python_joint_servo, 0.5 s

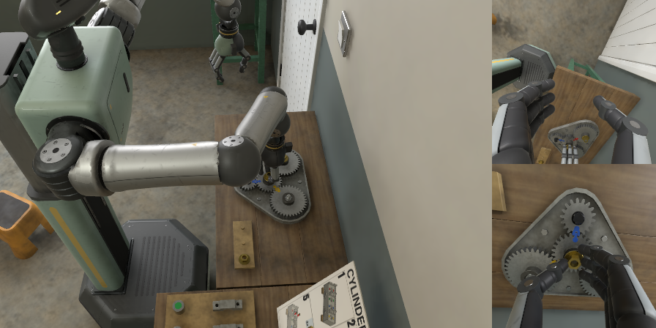R joints 99 9 -109 89 -70 11 67, 515 3 64, -3 4 -100, -22 97 5, 17, tips 0 -17 146, 23 15 147, 0 18 147, -23 14 146. L joints 136 66 -127 129 -84 17 -13, 400 339 192, 0 0 -100, 95 31 0, 60, tips 0 40 145, 23 -38 147, 0 -38 147, -23 -38 147. Torso joints 699. Base. Camera 432 -778 1093, 1 62 -78, 100 -2 -1
right.servo_j([1.721, 0.164, -1.908, 1.555, -1.225, 0.189, 1.170])
right.gripper.move(0.017)
right.move_thumb(0.000, -0.017, 0.146)
right.move_index(0.023, 0.015, 0.147)
right.move_middle(0.000, 0.018, 0.147)
right.move_ring(-0.023, 0.014, 0.146)
left.servo_j([2.372, 1.151, -2.208, 2.255, -1.469, 0.303, -0.235])
left.gripper.move(0.060)
left.move_thumb(0.000, 0.040, 0.145)
left.move_index(0.023, -0.038, 0.147)
left.move_middle(0.000, -0.038, 0.147)
left.move_ring(-0.023, -0.038, 0.147)
torso.move(0.699)
base.move(0.000, 0.000, 0.000)

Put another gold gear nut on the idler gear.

right.servo_j([1.698, 0.185, -1.875, 1.602, -1.235, 0.105, 2.092])
right.gripper.move(0.002)
right.move_thumb(0.000, -0.015, 0.145)
right.move_index(0.023, 0.014, 0.146)
right.move_middle(0.000, 0.014, 0.146)
left.servo_j([2.370, 1.152, -2.210, 2.255, -1.467, 0.299, -0.236])
left.gripper.move(0.059)
left.move_index(0.023, -0.038, 0.146)
left.move_middle(0.000, -0.037, 0.147)
torso.move(0.700)
